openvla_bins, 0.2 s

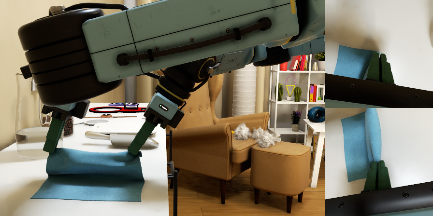R -55 79 699, -55 83 13, 1 -15 99, 2. L -227 77 706, -35 93 14, 1 -15 99, 2. Camera 1069, 0 -99 -14

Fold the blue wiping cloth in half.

129 138 105 128 128 128 0 128 139 106 128 128 128 0
